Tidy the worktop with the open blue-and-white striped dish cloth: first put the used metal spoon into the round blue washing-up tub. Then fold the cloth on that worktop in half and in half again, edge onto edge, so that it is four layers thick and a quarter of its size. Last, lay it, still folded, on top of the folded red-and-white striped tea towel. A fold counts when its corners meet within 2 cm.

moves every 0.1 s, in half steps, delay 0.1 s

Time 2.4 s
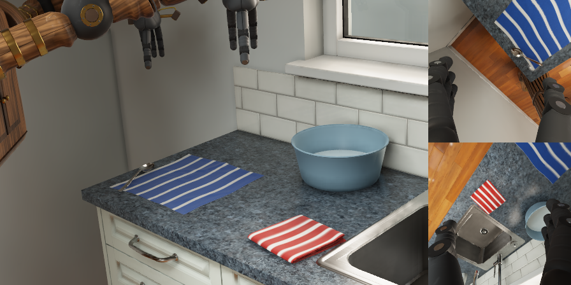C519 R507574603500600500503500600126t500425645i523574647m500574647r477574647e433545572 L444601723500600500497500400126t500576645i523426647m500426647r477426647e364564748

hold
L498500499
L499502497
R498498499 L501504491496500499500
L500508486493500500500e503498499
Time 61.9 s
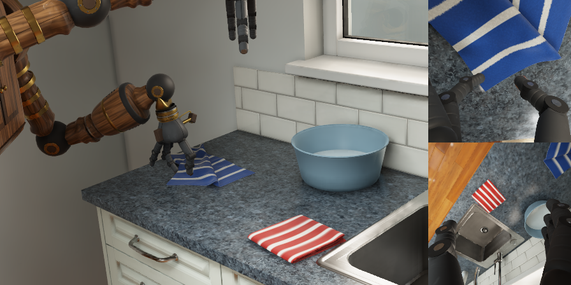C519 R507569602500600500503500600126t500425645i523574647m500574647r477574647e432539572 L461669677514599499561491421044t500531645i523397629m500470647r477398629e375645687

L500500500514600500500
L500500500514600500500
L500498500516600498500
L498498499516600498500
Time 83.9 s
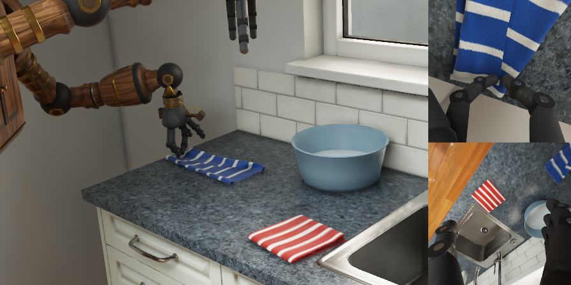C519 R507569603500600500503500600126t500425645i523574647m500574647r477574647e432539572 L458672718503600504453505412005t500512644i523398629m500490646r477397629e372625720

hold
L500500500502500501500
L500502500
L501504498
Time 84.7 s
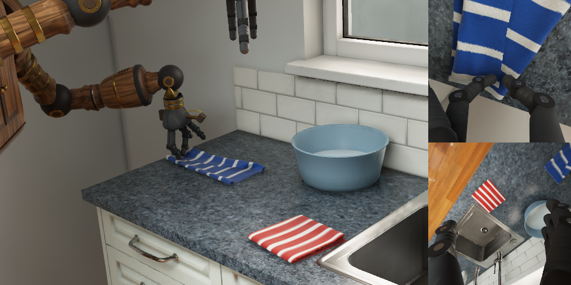C519 R508569603500600500503500600126t500425645i523574647m500574647r477574647e432539572 L458673718502600505453505412007t500513645i523397629m500488647r477397629e372626719

L500506500
L500506500
L498506499
L498504499
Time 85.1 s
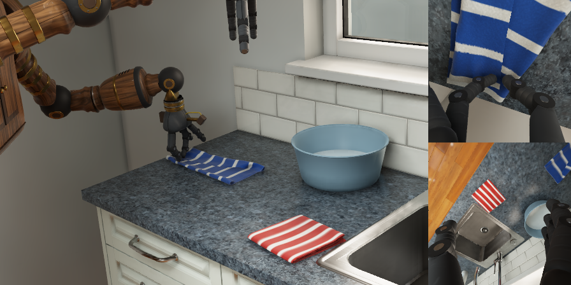C519 R508569603500600500503500600126t500425645i523574647m500574647r477574647e432539572 L458675718502600505453505412007t500513645i523397629m500488647r477397629e372627718

L500504500
L500506500
L500500500t500501500
hold
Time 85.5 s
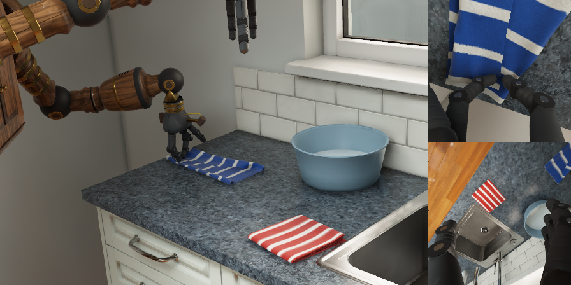C519 R507569602500600500503500600126t500425645i523574647m500574647r477574647e432539572 L458675718502600505452505412007t500513645i523397629m500488647r477397629e372627718

hold
hold
hold
hold
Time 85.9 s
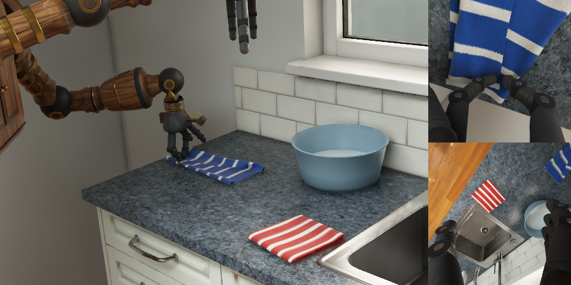C519 R507569603500600500503500600126t500425645i523574647m500574647r477574647e432539572 L458675718502600505453505412007t500513645i523397629m500488647r477397629e372627718

Lt500503501m500498500
Lt500513501m500488500
L497502501t500524500m500477499
L497504501t500530499m500476499
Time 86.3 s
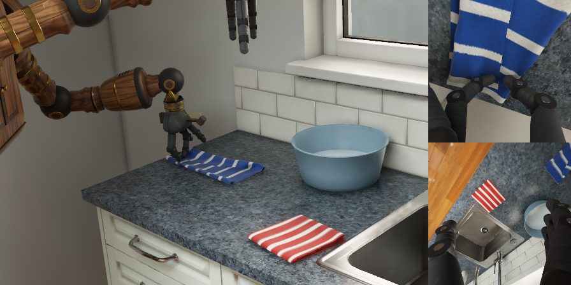C519 R507569603500600500503500600126t500425645i523574647m500574647r477574647e432539572 L458675718502600505453505412016t500517645i523397629m500483647r477397629e372627718

Lt500528498m500486500
Lt500523498m500495500
L500506500t500514499
L502504501t500495501i500501501m500506500r500501501
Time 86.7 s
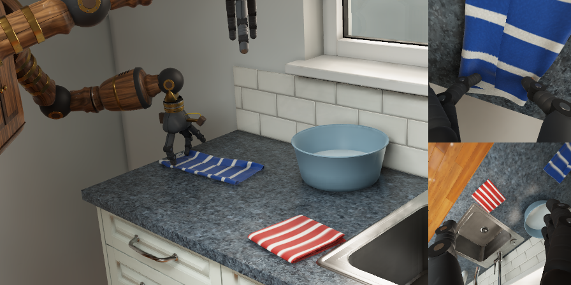C519 R507569602500600500503500600126t500425645i523574647m500574647r477574647e432539572 L458676718502600505453505412061t500544643i523397629m500465646r477397629e372627718

L502504504499500502500t500481500i500504503m500517497r500503503
L502504504t500471497i500506505m500529491r500506505
L503506507500500500500t500470495i500506505m500530489r500508506
L502504508t500503502i500497497m500486503r500497498
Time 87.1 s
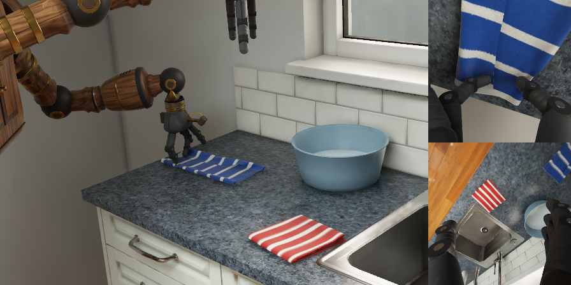C519 R507569602500600500503500600126t500425645i523574647m500574647r477574647e432539572 L459676718501600504452504412025t500528643i523402633m500485642r477401633e373627718

L503502507500500500500t500514504i500495496
L503502507t500520504
L501506506499500502500t500518503
L501508506t500515502
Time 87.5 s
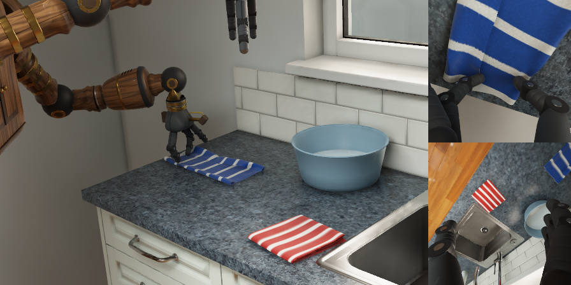C519 R507569602500600500503500600126t500425645i523574647m500574647r477574647e432539572 L459676720501600503452503412045t500531644i523397629m500468646r477398630e374627718

L501508506500500500500t500513501
L501508506t500510501
L501506506
L501506506t500505501
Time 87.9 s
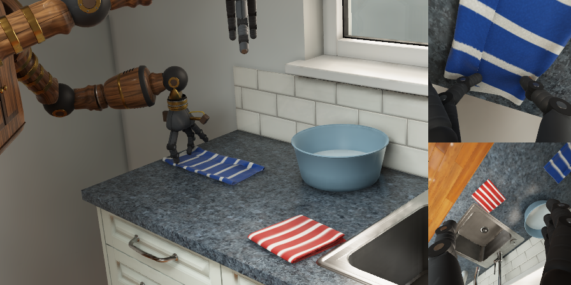C519 R507569602500600500503500600126t500425645i523574647m500574647r477574647e432539572 L460675721500600502452502412056t500541645i523397629m500466647r477398629e374626718

L501506506t500503501
L501506506500500500500t500500501
L503508507t500498500
Lt500496500
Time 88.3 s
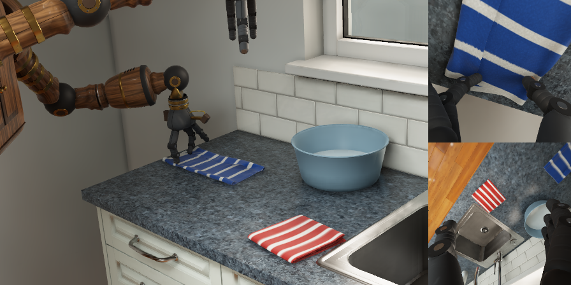C519 R507569602500600500503500600126t500425645i523574647m500574647r477574647e432539572 L460675722500600501452501412060t500544646i523397629m500466646r477398629e375626718

Lt500494500
L501506503t500493500
Lt500492499
Lt500492499
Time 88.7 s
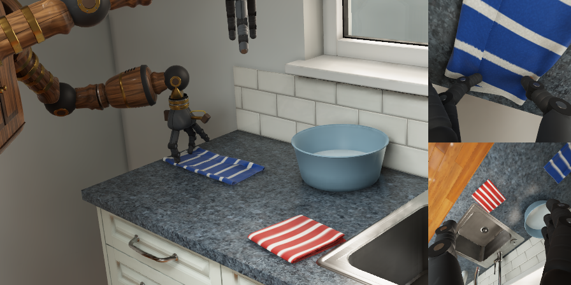C519 R507569602500600500503500600126t500425645i523574647m500574647r477574647e432539572 L461675722500600501452501412057t500541646i523397629m500467646r477398629e375626718

Lt500492499
hold
Lt500495500m500499500
hold
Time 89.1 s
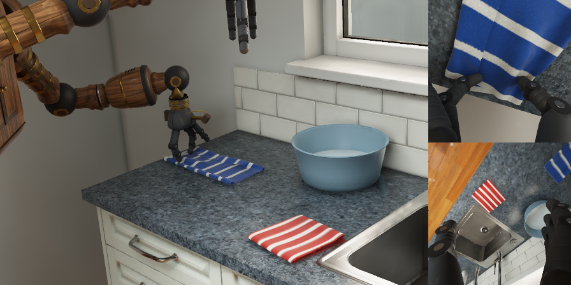C519 R507569602500600500503500600126t500425645i523574647m500574647r477574647e432539572 L461676723500600501452501412050t500535645i523397629m500467646r477398629e375626718

Lm500498500
Lm500498501
Lt500500501m500498501
Lt500510501m500489501
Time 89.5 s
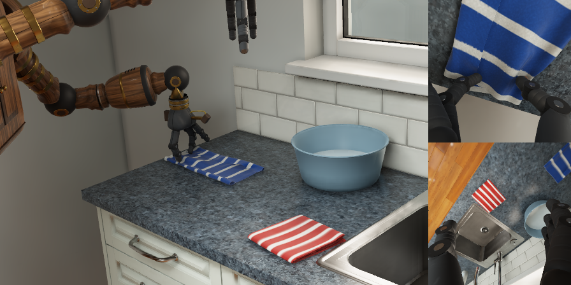C519 R507569602500600500503500600126t500425645i523574647m500574647r477574647e432539572 L461676723500600501452501412050t500533645i523397629m500466647r477398629e375626718

L499508502t500515501m500484500
L499508502t500517500m500484499
Lt500516500m500488499
Lt500514499m500492499
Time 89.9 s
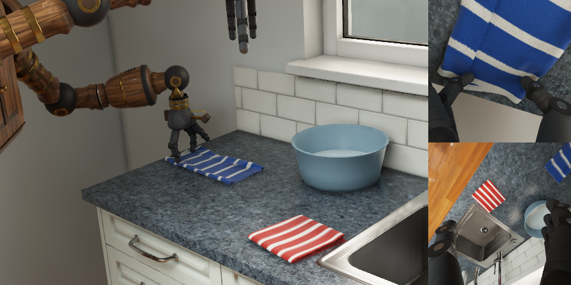C519 R507569602500600500503500600126t500425645i523574647m500574647r477574647e432539572 L461676723500600502452502412073t500543645i523397629m500452647r477398629e375626718

Lt500511499
Lt500501500m500503500
Lt500488500i500502502m500519500r500504503
Lt500477499i500505504m500533497r500506505
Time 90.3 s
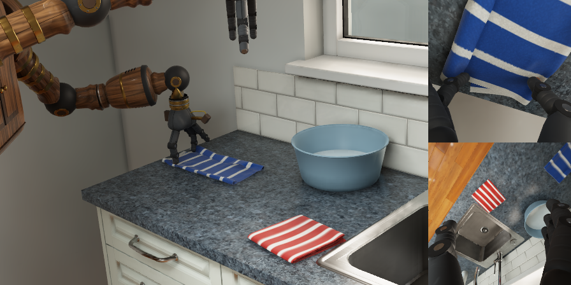C519 R507569602500600500503500600126t500425645i523574647m500574647r477574647e432539572 L461676723500600501452501412084t500551644i523397629m500449646r477398629e375626718

Lt500472497i500508506m500537494r500506505
Li500507505m500524495r500506505
Lt500482498i500506505r500506505
Lt500490500i500507504m500501502r500507505
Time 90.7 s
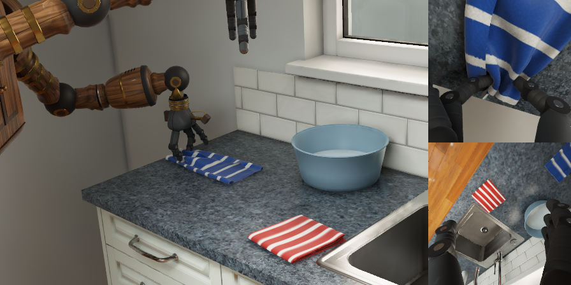C519 R507569602500600500503500600126t500425645i523574647m500574647r477574647e432539572 L461676723500600501452501412025t500527642i523405635m500485642r477405635e375626718

Lt500493501i500507504r500507504
Lt500497501i500507504m500497503r500507504
Lt500498501i500507504r500507504
Lt500499501i500504503m500498501
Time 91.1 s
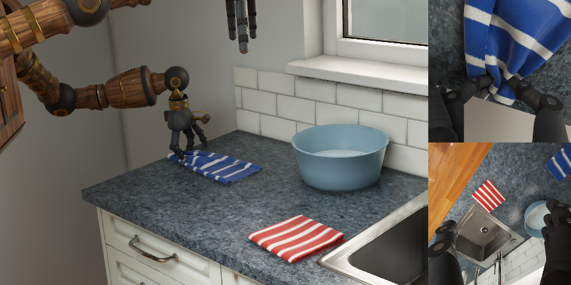C519 R507569602500600500503500600126t500425645i523574647m500574647r477574647e432539572 L461676723500600502452502412018t500519643i523413640m500483644r477413640e375626718

Li500499500m500498501r500499500
Lt500501501i500494497m500497501r500494497
Li500492495r500492495
Lt500501501i500492494m500498501r500492495
